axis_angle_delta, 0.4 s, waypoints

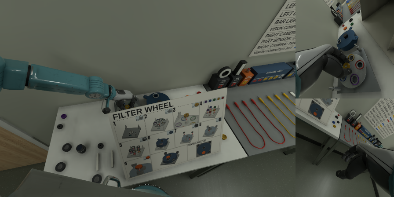R 142 -466 86, 0 0 -100, 100 0 0, 44, tips 15 17 124, 24 76 126, 7 77 125. L 484 186 49, 0 0 -100, -70 72 0, 18, tips 16 -30 124, 24 -61 125, 7 -64 125. Base. Head 10 52. Camera 122 13 617, 60 11 -79, 18 -98 0

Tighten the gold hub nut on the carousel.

right position: 0.0 0.0 0.0; gripper: 4.4; thumb: 0.0 0.1 0.0; index: 0.0 0.0 0.0; middle: 0.0 0.0 0.0
left position: 0.1 0.1 0.0; rotation: 0.02 0.01 1.00 24.8; gripper: 2.4; thumb: 0.0 0.3 0.0; index: 0.0 -0.4 0.0; middle: 0.0 -0.3 0.0
